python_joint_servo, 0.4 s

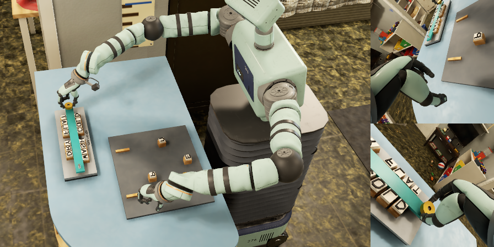R joints 88 36 -68 51 78 -64 55, 743 -152 60, 1 0 -100, 100 5 1, 15, tips 12 20 104, 14 57 105, 5 38 53. L joints 89 92 -90 92 138 -47 -26, 556 379 105, 0 0 -100, -74 67 0, 27, tips 12 -12 104, 13 -67 105, 5 -36 62. Torso joints 180. Base. Camera 764 1157 1308, -25 -65 -72, -96 28 8
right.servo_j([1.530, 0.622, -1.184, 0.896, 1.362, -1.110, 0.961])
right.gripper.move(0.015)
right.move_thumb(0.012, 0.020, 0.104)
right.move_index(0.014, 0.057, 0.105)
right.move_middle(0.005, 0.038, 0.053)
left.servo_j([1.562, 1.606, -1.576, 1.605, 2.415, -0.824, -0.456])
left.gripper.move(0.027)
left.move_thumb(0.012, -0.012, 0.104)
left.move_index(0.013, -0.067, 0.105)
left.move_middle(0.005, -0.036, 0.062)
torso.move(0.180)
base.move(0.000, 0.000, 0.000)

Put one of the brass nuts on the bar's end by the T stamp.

right.servo_j([1.528, 0.623, -1.184, 0.899, 1.360, -1.109, 0.964])
right.gripper.move(0.018)
right.move_thumb(0.000, 0.020, 0.104)
right.move_index(0.025, 0.058, 0.105)
right.move_middle(0.005, 0.038, 0.056)
left.servo_j([1.563, 1.607, -1.576, 1.606, 2.415, -0.824, -0.455])
left.move_index(0.013, -0.068, 0.105)
left.move_middle(0.005, -0.037, 0.062)
